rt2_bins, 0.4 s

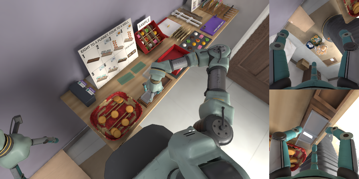R 389 -316 56, 0 0 -100, -98 -18 1, 71, tips 0 -45 147, 36 22 147, -36 22 147. L 379 303 294, 0 0 -100, 0 -100 0, 142, tips 0 82 147, 71 -41 147, -71 -41 147. Base. Camera 109 100 873, 38 -37 -85, -63 -77 5

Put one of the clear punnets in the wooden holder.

0 129 128 127 128 128 128 131 128 128 128 128 128 128 128 128 128 128 128 128 128 128 128 0 128 128 128 128 128 128 128 128 128 128 128 128
